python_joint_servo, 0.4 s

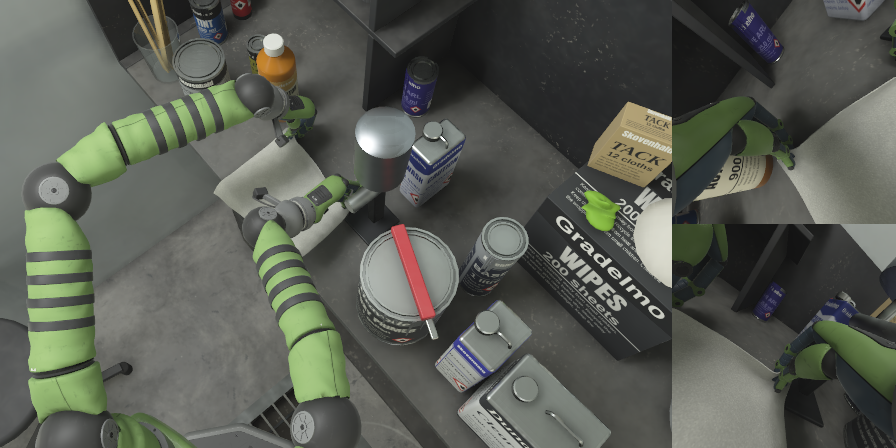R joints -35 82 36 54 -118 72 94, 708 327 25, 43 -7 -90, 90 0 44, 0, tips 14 36 145, 24 46 146, 6 46 144. L joints -125 -50 -117 77 -76 53 3, 721 533 25, -11 20 -97, -98 13 14, 0, tips 14 -33 146, 23 -45 144, 7 -46 144. Torso joints 501. Camera 344 -68 1182, 25 29 -92, 77 -64 0
right.servo_j([-0.603, 1.431, 0.630, 0.949, -2.067, 1.250, 1.649])
right.gripper.move(0.000)
right.move_thumb(0.014, 0.036, 0.145)
right.move_index(0.024, 0.046, 0.146)
right.move_middle(0.006, 0.046, 0.144)
left.servo_j([-2.178, -0.871, -2.041, 1.336, -1.331, 0.934, 0.049])
left.gripper.move(0.000)
left.move_thumb(0.014, -0.033, 0.146)
left.move_index(0.023, -0.045, 0.144)
left.move_middle(0.007, -0.046, 0.144)
torso.move(0.501)

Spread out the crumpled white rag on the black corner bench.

right.servo_j([-0.599, 1.439, 0.634, 0.930, -2.078, 1.241, 1.640])
right.move_thumb(0.016, 0.052, 0.143)
right.move_index(0.020, 0.033, 0.140)
right.move_middle(0.005, 0.040, 0.141)
left.servo_j([-2.190, -0.878, -2.044, 1.317, -1.335, 0.936, 0.042])
left.move_thumb(0.016, -0.049, 0.145)
left.move_index(0.021, -0.036, 0.140)
left.move_middle(0.006, -0.039, 0.141)
torso.move(0.500)
